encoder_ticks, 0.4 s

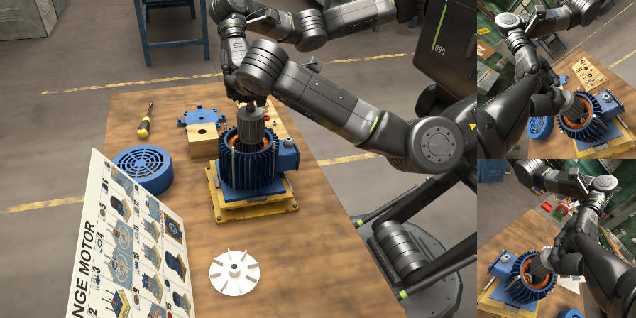R joints 71 14 -38 62 89 -88 -53, 568 -33 276, -1 24 -97, 2 97 24, 0, tips 35 65 102, 21 42 63, 4 40 63, -10 37 59, -22 38 54. L joints 72 12 -38 60 86 -88 -52, 571 17 275, -2 -21 -98, -2 98 -21, 0, tips 35 -64 102, 21 -40 61, 5 -42 68, -10 -38 59, -22 -37 54. Torso joints 305. Base. Camera 730 690 702, -14 -76 -64, -98 20 -1
2850,2212,1620,2751,3063,1051,1449,0,35,65,102,21,42,63,4,40,63,-10,37,59,-22,38,54,2862,2180,1618,2728,3030,1045,1459,0,35,-64,102,21,-40,61,5,-42,68,-10,-38,59,-22,-37,54,305,0,0,2048

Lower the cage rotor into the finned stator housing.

2868,2193,1608,2740,3061,1047,1457,0,34,65,102,22,44,66,4,45,71,-10,37,59,-21,38,54,2877,2164,1604,2726,3024,1042,1469,0,34,-66,102,22,-44,66,4,-46,71,-10,-38,58,-22,-37,55,306,0,0,2048
